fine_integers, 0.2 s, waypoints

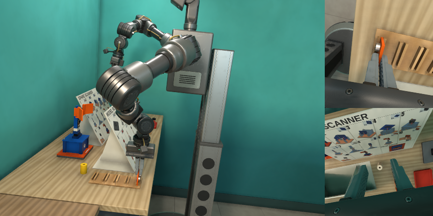R 477 -252 361, 21 1 -98, 1 -100 0, 42. L 206 334 53, 0 0 -100, 100 0 0, 4. Base. Camera 120 1257 546, 2 -97 -23, -99 -4 10
47665,-25200,36086,-31197,-123,-3319,4195,20640,33363,5323,22221,22180,-21,398,0,0,0

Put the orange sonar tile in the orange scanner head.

47676,-25199,36082,-31197,-124,-3317,4195,20750,33369,6211,22217,22177,-20,44,1,0,-3
